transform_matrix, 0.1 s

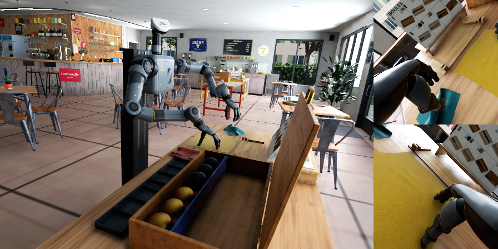R 495 -140 15, 2 1 -100, 98 19 2, 94, tips 17 -9 123, 28 100 125, 6 103 124, -18 103 121. L 558 180 123, 0 0 -100, -93 37 0, 44, tips 17 -16 123, 26 -77 125, 6 -77 125, -15 -77 121. Base. Camera 848 -1445 495, -34 90 -26, 93 37 6
right matrix: -0.191 0.981 0.018 0.495 0.982 0.191 0.007 -0.140 0.003 0.019 -1.000 0.015; gripper: 0.094; thumb: 0.017 -0.009 0.123; index: 0.028 0.100 0.125; middle: 0.006 0.103 0.124; ring: -0.018 0.103 0.121
left matrix: -0.365 -0.931 -0.002 0.558 -0.931 0.365 0.002 0.180 -0.001 0.002 -1.000 0.123; gripper: 0.044; thumb: 0.017 -0.016 0.123; index: 0.026 -0.077 0.125; middle: 0.006 -0.077 0.125; ring: -0.015 -0.077 0.121
base: 0.000 0.000 0.000

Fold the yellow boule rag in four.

right matrix: -0.191 0.982 0.015 0.494 0.982 0.191 0.004 -0.157 0.001 0.015 -1.000 0.012; thumb: 0.016 -0.008 0.123; index: 0.029 0.104 0.124; middle: 0.006 0.103 0.125
left matrix: -0.365 -0.931 -0.002 0.559 -0.931 0.365 0.003 0.180 -0.002 0.003 -1.000 0.123; thumb: 0.017 -0.017 0.124; index: 0.026 -0.076 0.125; middle: 0.006 -0.076 0.125; ring: -0.016 -0.078 0.121
